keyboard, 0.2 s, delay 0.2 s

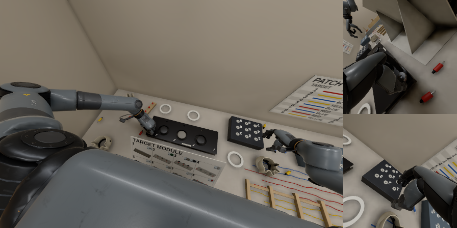R 499 579 196, -1 100 0, 27 0 96, 52, tips 17 12 124, 27 81 124, 6 81 125, -13 40 67. L -145 695 314, -1 100 0, -86 -1 51, 17, tips 17 -23 124, 25 -69 125, 6 -44 69, -13 -41 62. Base. Head 17 57. Camera 755, 0 84 54, 100 0 0

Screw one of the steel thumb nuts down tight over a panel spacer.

R> x1 L> z4 thumb 0 1 0 index 0 -1 0 middle 0 0 2 ring 0 1 1
